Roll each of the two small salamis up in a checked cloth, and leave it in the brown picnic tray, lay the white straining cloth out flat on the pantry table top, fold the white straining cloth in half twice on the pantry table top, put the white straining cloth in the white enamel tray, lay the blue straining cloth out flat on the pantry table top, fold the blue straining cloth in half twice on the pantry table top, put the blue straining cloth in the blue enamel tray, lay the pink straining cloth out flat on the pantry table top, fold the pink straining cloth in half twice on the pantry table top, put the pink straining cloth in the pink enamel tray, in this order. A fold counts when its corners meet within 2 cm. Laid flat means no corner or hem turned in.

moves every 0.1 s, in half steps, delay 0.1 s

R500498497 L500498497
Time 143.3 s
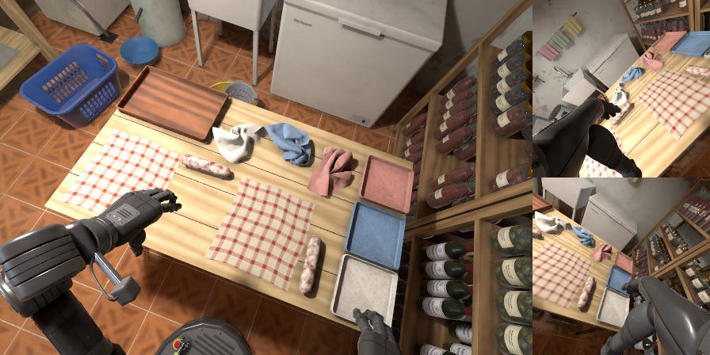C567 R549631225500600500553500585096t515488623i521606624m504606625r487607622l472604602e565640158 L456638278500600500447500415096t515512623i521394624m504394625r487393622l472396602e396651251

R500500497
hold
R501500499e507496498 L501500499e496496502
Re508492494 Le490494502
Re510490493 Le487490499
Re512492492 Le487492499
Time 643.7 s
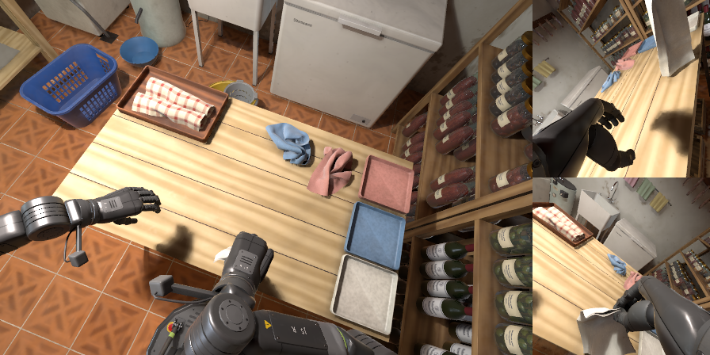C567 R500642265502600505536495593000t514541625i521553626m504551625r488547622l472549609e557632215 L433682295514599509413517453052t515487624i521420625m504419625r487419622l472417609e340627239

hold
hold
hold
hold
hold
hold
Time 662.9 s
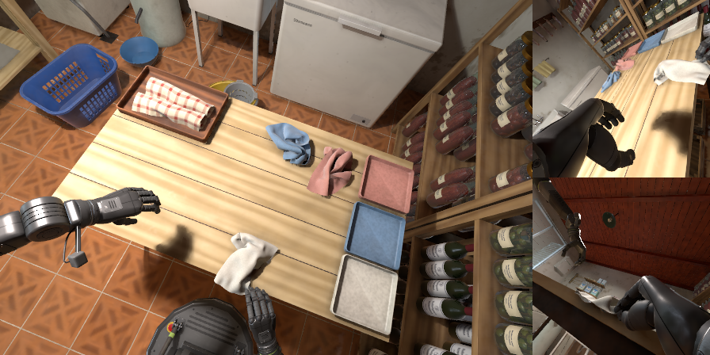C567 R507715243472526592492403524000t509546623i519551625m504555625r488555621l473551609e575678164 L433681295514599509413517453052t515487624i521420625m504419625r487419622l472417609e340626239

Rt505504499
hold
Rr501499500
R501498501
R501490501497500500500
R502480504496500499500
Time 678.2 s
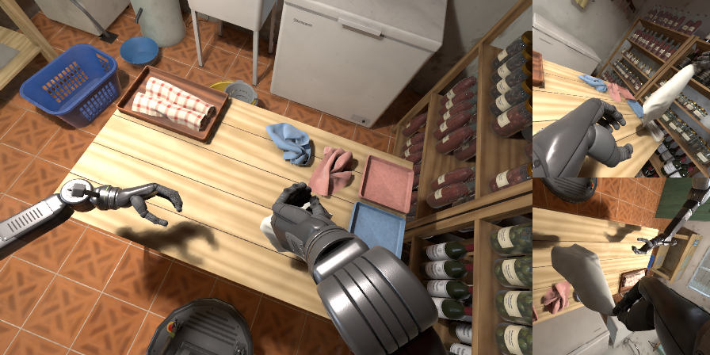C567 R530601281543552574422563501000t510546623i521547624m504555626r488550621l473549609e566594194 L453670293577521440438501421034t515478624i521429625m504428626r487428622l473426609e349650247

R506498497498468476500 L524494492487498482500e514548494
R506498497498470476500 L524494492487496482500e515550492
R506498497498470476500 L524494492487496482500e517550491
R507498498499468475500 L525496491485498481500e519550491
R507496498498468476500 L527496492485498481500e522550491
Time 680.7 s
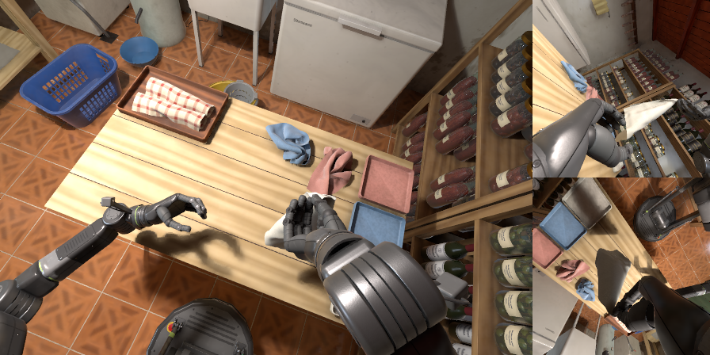C567 R532600282507541591483590461000t510546622i521546624m504556626r488550621l473549609e566594194 L469666289579470446443500418034t515478624i521429625m504428626r487428622l473426609e363683239

hold
hold
hold
hold
hold
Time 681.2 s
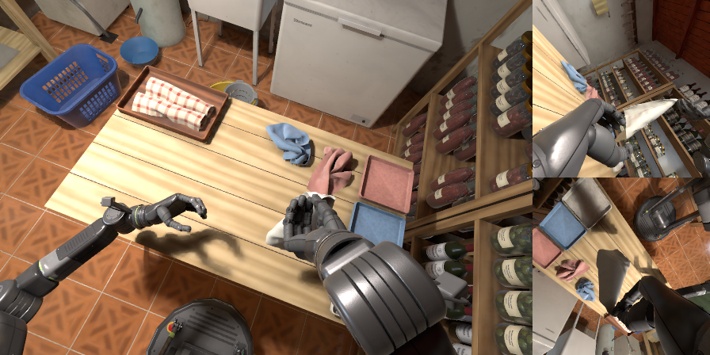C567 R532600282507541591483590461000t510546622i521546624m504556626r488550621l473549609e566594194 L469666289579470446443500418034t515478624i521429625m504428626r487428622l473426609e363683239

hold
hold
hold
hold
hold
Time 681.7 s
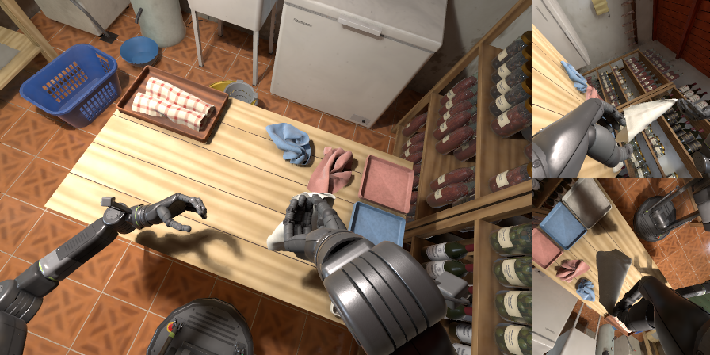C567 R532600282507541591483590461000t510546622i521546624m504556626r488550621l473549609e566594194 L469666289579470446443500418034t515478624i521429625m504428626r487428622l473426609e363683239

hold
hold
hold
hold
hold
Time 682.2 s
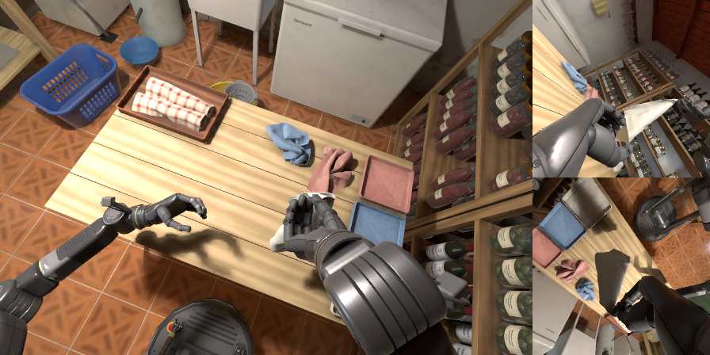C567 R532600282507541591483590461000t510546622i521546624m504556626r488550621l473549609e566594194 L469666289579470446443500418034t515478624i521429625m504428626r487428622l473426609e363683239

hold
hold
R495498493500494500500 L504500504497502500500t500502500i500498500m500498500r500498500l500498500
R490498491500486500500 L509502508496506502500t500505500i500495500m500495500r500495500l500495500e519504509
R484498488500480500500 L513502512494508500500e526506513
R481498485500478500500 L516504515494510500500e532506516
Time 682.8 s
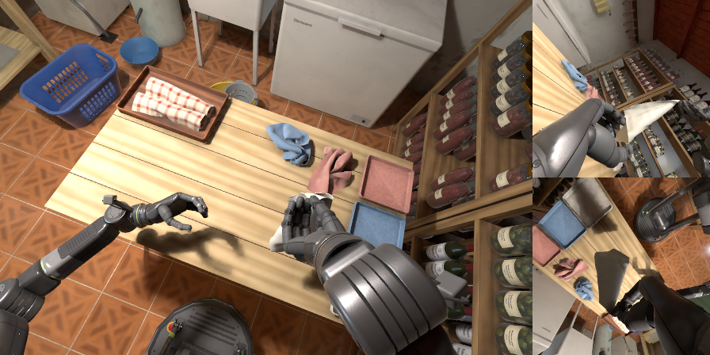C567 R530600281503541591484590460000t510546622i521546624m504556626r488550621l473549609e566595194 L469667290578470445442499419038t515479624i521427625m504426626r487426622l473424609e365684240

R477498484500476500500 L518506516494510500500e533506517
R477498484500476500500 L516504515493510502500e535504518
R477498484500476500500 L515506516492510500500e535504518
R478498485501476501500 L516504518493510502500e538502518
R478498485500474500500 L518506516493510502500
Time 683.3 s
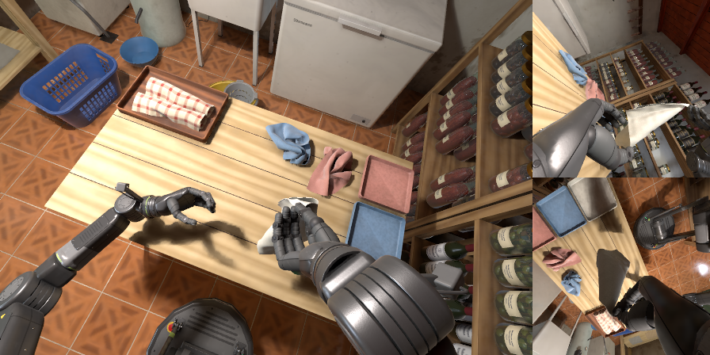C567 R525601279486541590492590458000t510546622i521546624m504556626r488550621l473549609e568597193 L473668294573467441435494424044t515482624i521424625m504423626r487423622l473421609e373685244

R478496485500474500500 L516504518494512500500
R478498485500476500500 L515506516494512500500e543500518
R478498485500476500500 L516504518493510502500e545500517
R477498484500476500500 L518506516493510502500e545498517
R475498485500476500500 L518504516493510499500e545494519
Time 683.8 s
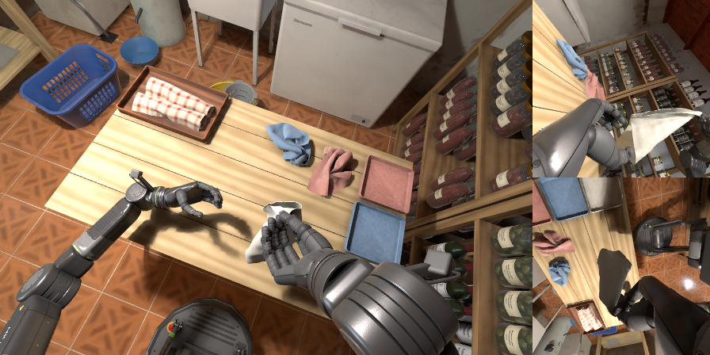C567 R518600275465541584502590457000t510546622i521546624m504556626r488550621l473549609e569599194 L477670299567463436428488432044t515482624i521424625m504423626r487423622l473421609e384685248

R477498487500474500500 L518504516493510499500e546492518
R478498488501476501500 L516504515493510502500e546490518
R481498488501480501500 L512504511496508502500e540492513
R487498491500488500500 L507502507497506500500e529496507
R493496493500494500500 Le516498504
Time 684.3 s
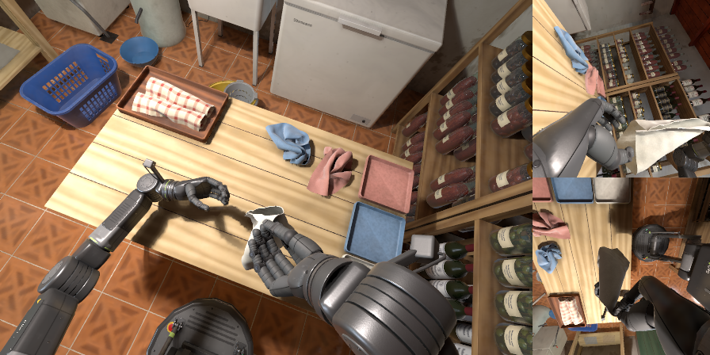C567 R512601272449540576510591459000t510546622i521546624m504556626r488550621l473549609e569600195 L481672304561459432422484439044t515482624i521424625m504423626r487423622l473421609e395683253

hold
L499498499
R499498499
hold
hold
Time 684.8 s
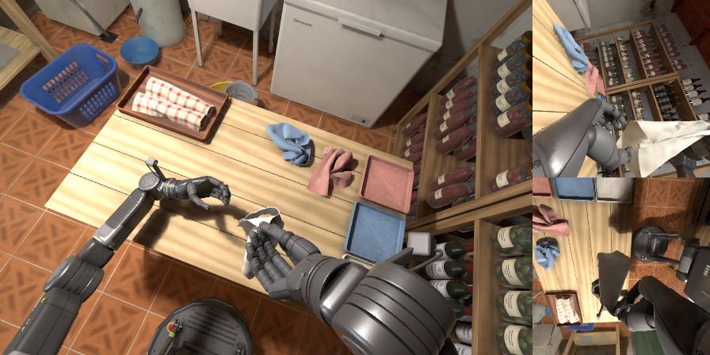C567 R511600271447540574511591459000t510546622i521546624m504556626r488550621l473549609e568600195 L482672304560458432421484440044t515482624i521424625m504423626r487423622l473421609e397683253

hold
hold
R499498499
hold
hold
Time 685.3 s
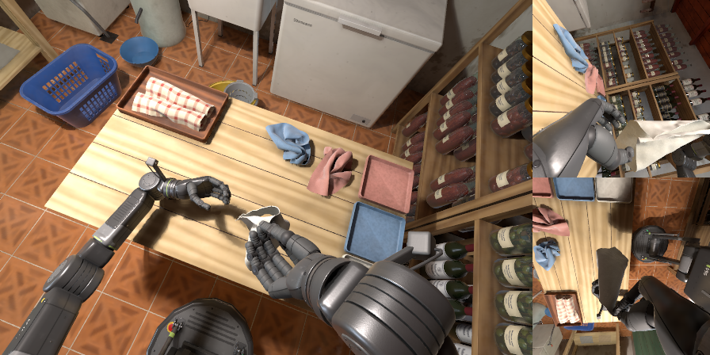C567 R511600272447540574511591459000t510546622i521546624m504556626r488550621l473549609e568600195 L482672304560458432421484440044t515482624i521424625m504423626r487423622l473421609e397683253

hold
hold
R498498496
hold
hold
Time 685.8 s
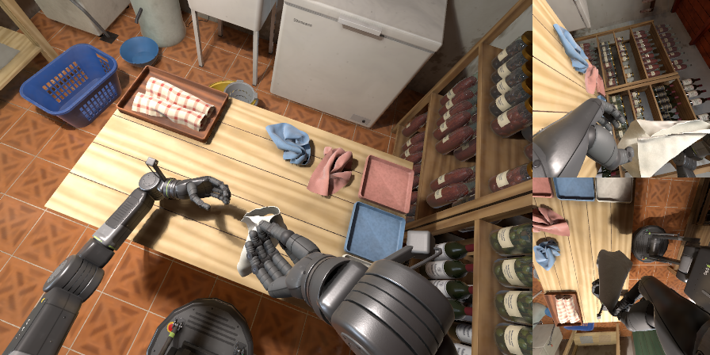C567 R510600272447540574511591459000t510546622i521546624m504556626r488550621l473549609e568600195 L482672304560458432421484440044t515482624i521424625m504423626r487423622l473421609e397683253

hold
hold
hold
hold
hold
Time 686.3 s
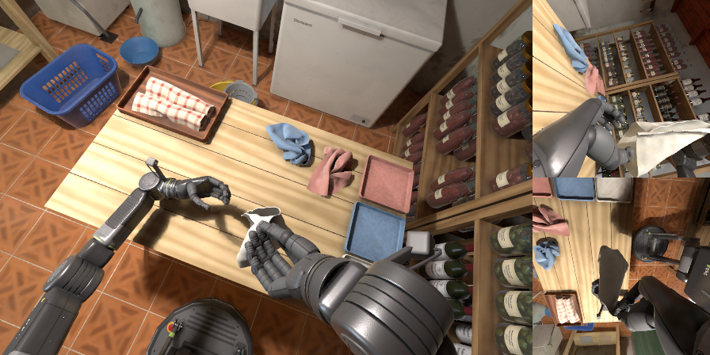C567 R510600272447540574511591459000t510546622i521546624m504556626r488550621l473549609e568600195 L482672304560458432421484440044t515482624i521424625m504423626r487423622l473421609e397683253

hold
hold
hold
hold
hold
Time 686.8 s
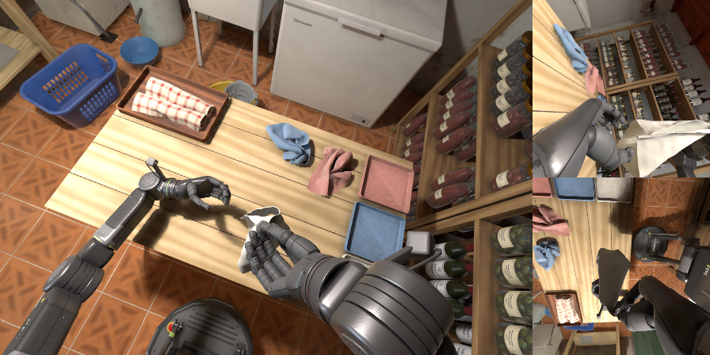C567 R510600272447540574511591459000t510546622i521546624m504556626r488550621l473549609e568600195 L482672304560458432421484440044t515482624i521424625m504423626r487423622l473421609e397683253

hold
hold
hold
hold
hold
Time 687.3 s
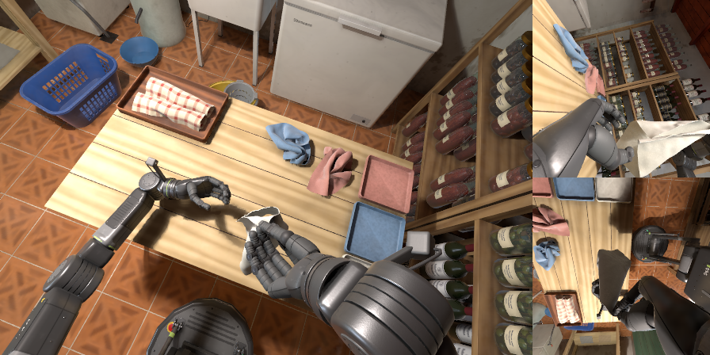C567 R510600272447540574511591459000t510546622i521546624m504556626r488550621l473549609e568600195 L482672304560458432421484440044t515482624i521424625m504423626r487423622l473421609e397683253

hold
hold
hold
hold
hold
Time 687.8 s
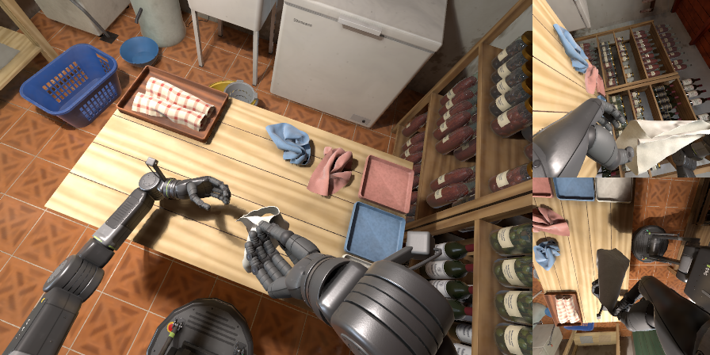C567 R510600272447540574511591459000t510546622i521546624m504556626r488550621l473549609e568600195 L482672304560458432421484440044t515482624i521424625m504423626r487423622l473421609e397683253

hold
hold
hold
hold
hold
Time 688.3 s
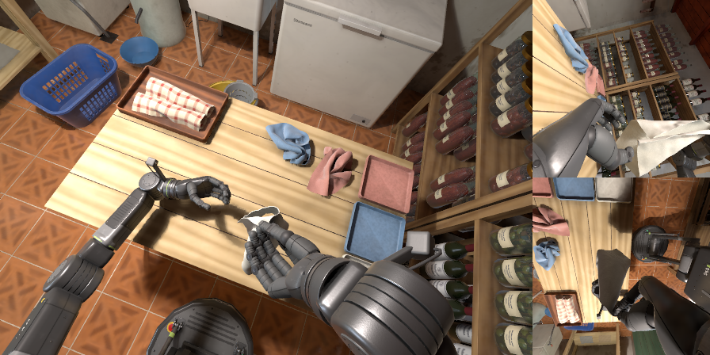C567 R510600272447540574511591459000t510546622i521546624m504556626r488550621l473549609e568600195 L482672304560458432421484440044t515482624i521424625m504423626r487423622l473421609e397683253

L508494491t500495500i500504500m500505500r500504500l500503500
L516490482t500494500i500505500m500506500r500505500l500504500
L526486475t500495500i500505500r500505500l500504500e508518486
L530484470t500495499m500501499l500504500e509520484
L536482467t500499500m500501500l500501500
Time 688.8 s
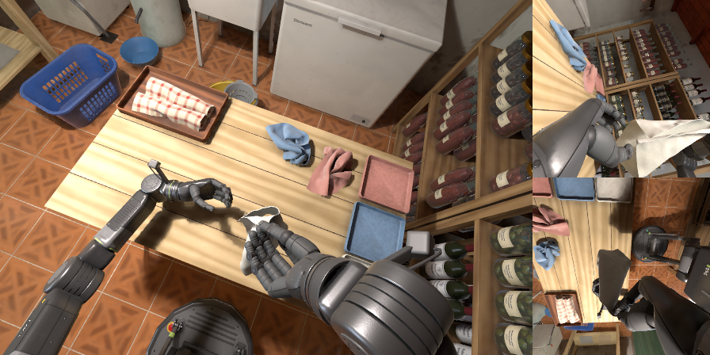C567 R510600272447540574511591459000t510546622i521546624m504556626r488550621l473549609e568600195 L484671302560459432421484440034t515477624i521428625m504429626r487428622l473424609e397685252

L536482467l500502500
L534484466
L531486469
L526486475
L516490482
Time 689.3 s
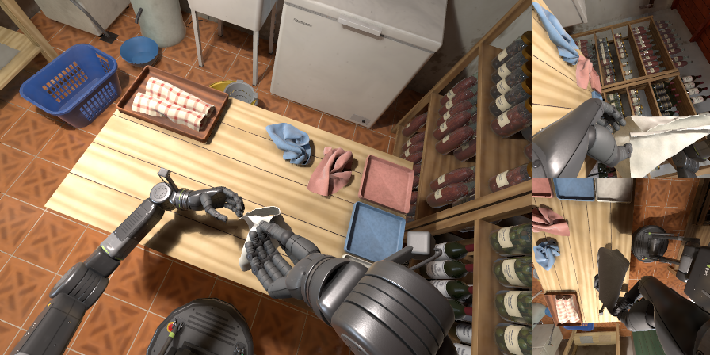C567 R511600272447540574511591459000t510546622i521546624m504556626r488550621l473549609e568600195 L493667294560459432421484440032t515476624i521429625m504430626r487429622l473427609e399688249

L508494491
hold
hold
hold
hold
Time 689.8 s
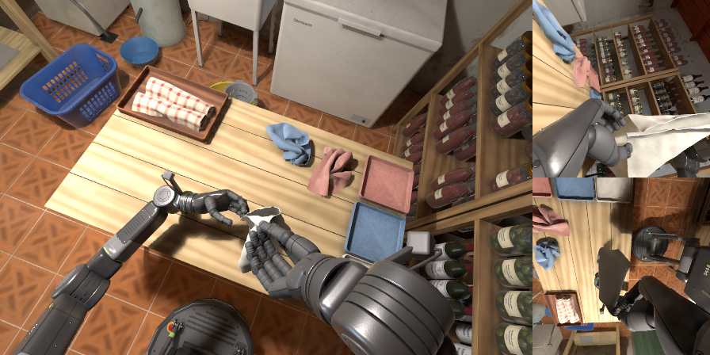C567 R511600272447540574511591459000t510546622i521546624m504556626r488550621l473549609e568600195 L496666292560459432421484440032t515476624i521429625m504430626r487429622l473427609e399689248

hold
hold
L497498497
hold
L499498499
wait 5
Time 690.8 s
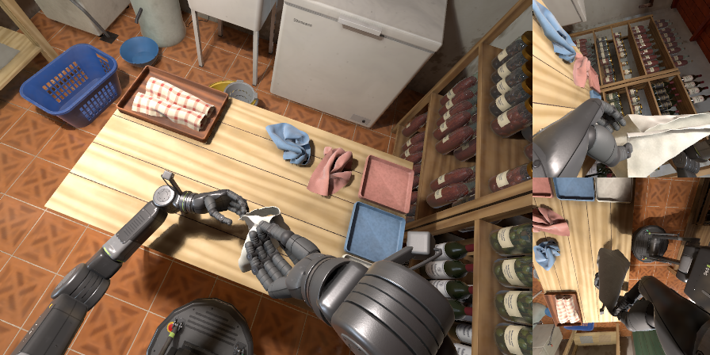C567 R511600272447540574511591459000t510546622i521546624m504556626r488550621l473549609e568600195 L496666292560459432421484440032t515476624i521429625m504430626r487429622l473427609e399689248

hold
hold
hold
hold
hold
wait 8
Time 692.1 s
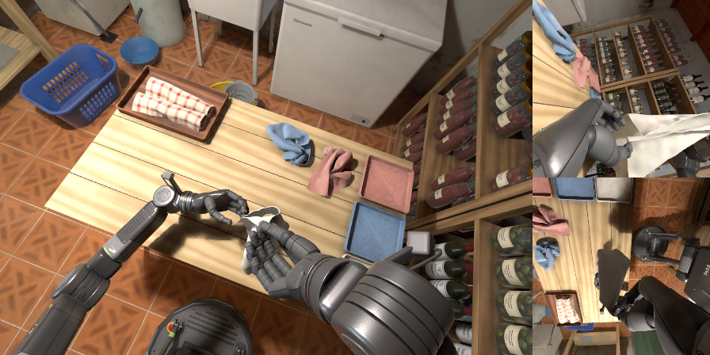C567 R511600272447540574511591459000t510546622i521546624m504556626r488550621l473549609e568600195 L496666292560459432421484440032t515476624i521429625m504430626r487429622l473427609e399689248

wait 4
L503496494
L508492491
L515488487
L519486485
L522484482
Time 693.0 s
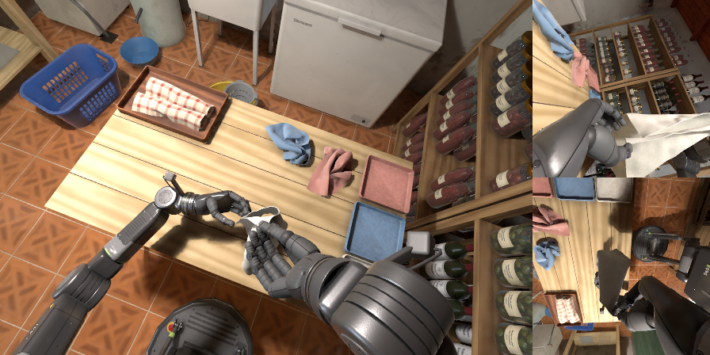C567 R510600272447540574511591459000t510546622i521546624m504556626r488550621l473549609e568600195 L498665290560459432421484440032t515476624i521429625m504430626r487429622l473427609e400689248

L521484484
L515488487
L509490490
L504494493
hold
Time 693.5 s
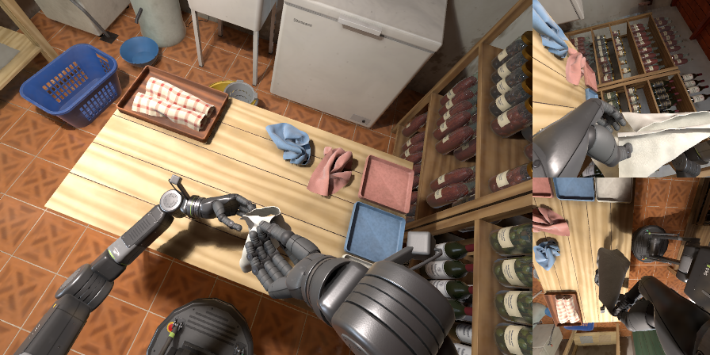C567 R511600272447540574511591459000t510546622i521546624m504556626r488550621l473549609e568600195 L502662287560459432421484440032t515476624i521429625m504430626r487429622l473427609e401689248

hold
hold
hold
hold
hold
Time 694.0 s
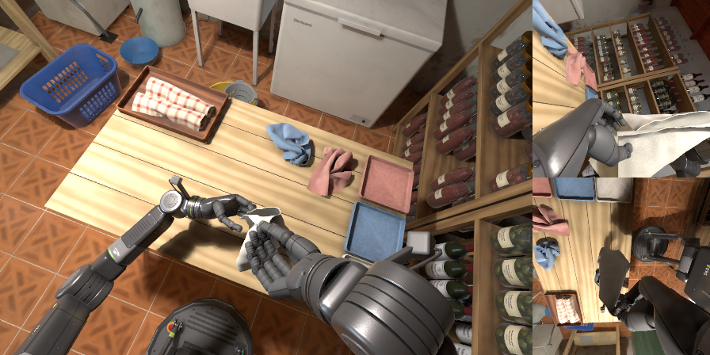C567 R511600272447540574511591459000t510546622i521546624m504556626r488550621l473549609e568600195 L502662287560459432421484440032t515476624i521429625m504430626r487429622l473427609e401689248

hold
hold
hold
hold
hold
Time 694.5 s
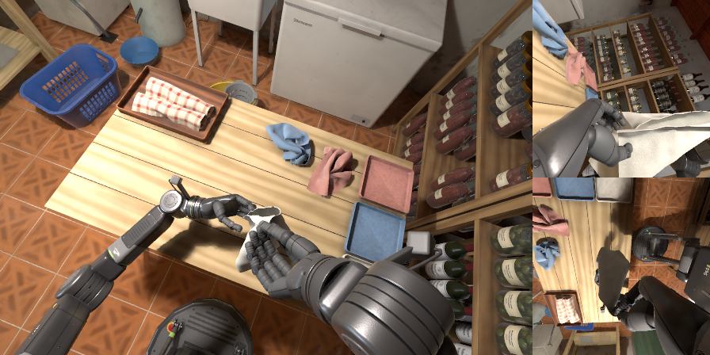C567 R511600272447540574511591459000t510546622i521546624m504556626r488550621l473549609e568600195 L502662287560459432421484440032t515476624i521429625m504430626r487429622l473427609e401689248

hold
hold
hold
hold
hold
